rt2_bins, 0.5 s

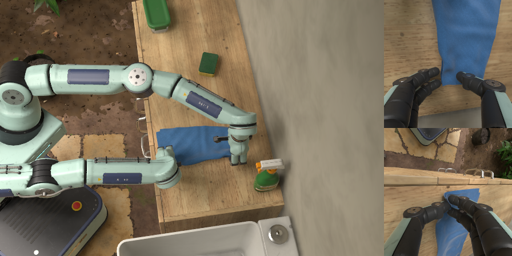R 540 390 851, -30 39 -87, -64 59 48, 0, tips 0 -6 173, 15 9 176, -15 9 176. L 712 566 862, -7 9 -99, -70 70 11, 35, tips 0 30 177, 15 -28 178, -15 -28 178. Camera 1002 -119 2509, -25 36 -90, 81 59 1

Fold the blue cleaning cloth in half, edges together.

0 128 128 128 128 128 128 255 128 128 128 128 128 128 128 128 128 123 133 152 112 115 129 194 128 128 128 128 128 128 128 128 128
